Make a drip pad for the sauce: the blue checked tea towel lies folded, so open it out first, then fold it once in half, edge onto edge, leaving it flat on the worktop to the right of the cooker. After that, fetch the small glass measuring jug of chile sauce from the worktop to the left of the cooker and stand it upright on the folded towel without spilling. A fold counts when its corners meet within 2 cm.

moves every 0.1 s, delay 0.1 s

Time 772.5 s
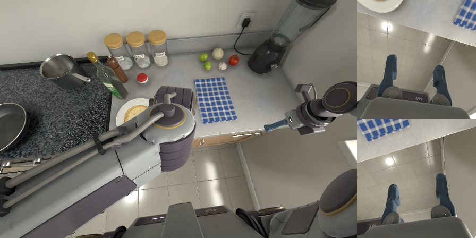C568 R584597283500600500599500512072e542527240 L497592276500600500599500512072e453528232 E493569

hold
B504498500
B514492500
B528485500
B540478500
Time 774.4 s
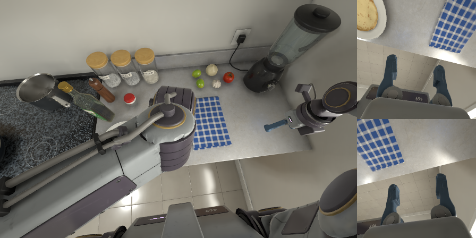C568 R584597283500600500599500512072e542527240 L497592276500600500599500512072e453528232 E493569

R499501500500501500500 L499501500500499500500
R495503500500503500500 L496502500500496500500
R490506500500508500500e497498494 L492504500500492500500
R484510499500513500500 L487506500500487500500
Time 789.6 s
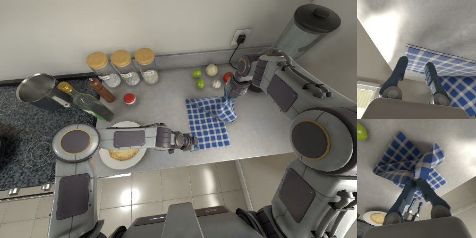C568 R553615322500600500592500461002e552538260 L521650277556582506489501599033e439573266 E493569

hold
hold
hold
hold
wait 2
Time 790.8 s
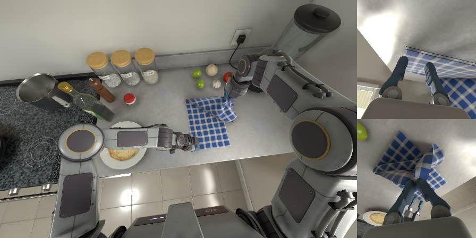C568 R553615322500600500592500460002e552538260 L522651277557582506489500599033e440574266 E493569

L500506500
L500505500
L500505500
L500505500
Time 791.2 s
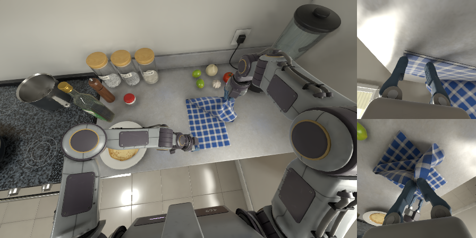C568 R553615322500600500592500460002e552538260 L522653277557582506489500599033e440576266 E493569

L500506500
L500500500
hold
hold
hold
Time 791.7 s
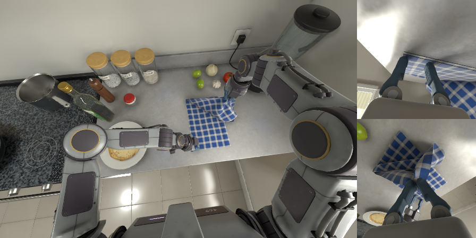C568 R553615322500600500592500460002e552538260 L522653277557582506489500599033e440576266 E493569

hold
hold
hold
hold
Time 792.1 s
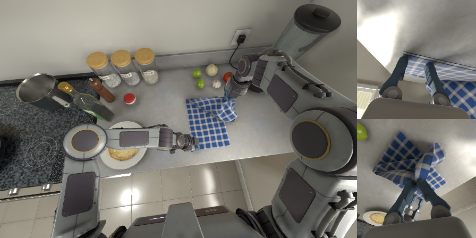C568 R553615322500600500592500460002e552538260 L522653277557582506489500599033e440576266 E493569

L500501501500500500494
L499501503500500500490
L499501504500500500490
L499501505500500500490
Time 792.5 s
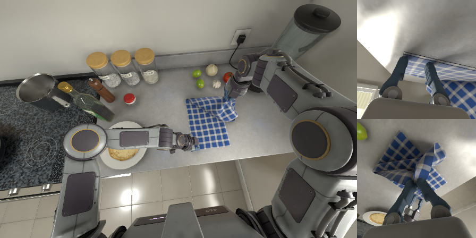C568 R553615322500600500592500460003e552538260 L522653278557582506489500599032e440576266 E493569

L499501504500499500490
L500501504500499500490
L499501505500500500491
L499501506500500500494
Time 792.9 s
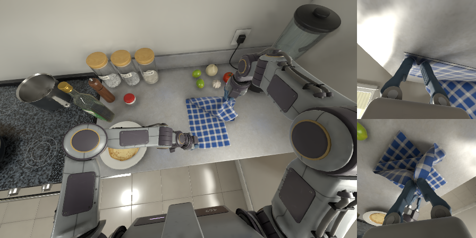C568 R553615322500600500592500460002e552538260 L521654279557582507488500599013e440576266 E493569

L499501505500500500495
hold
hold
hold
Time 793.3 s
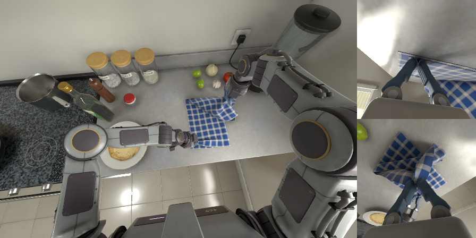C568 R553615322500600500592500460002e552538260 L521654281557582507488500599002e440576266 E493569

hold
R500498500 L500498500
R500492500e500492500 L500493500e500493500
R500484500e500484500 L500485500e500485500
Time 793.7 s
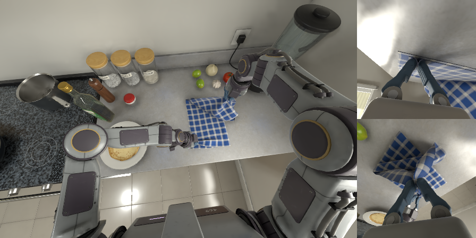C568 R553615322500600500592500460003e552538260 L521654281557582507488500599002e440576266 E493569

R500476500e500476500 L501476500e500476500
R500470500e500472499 L500469500e500470499
R500468500e500471499 L500468500e499469499
R500469500e500471499 L500469500e499470500
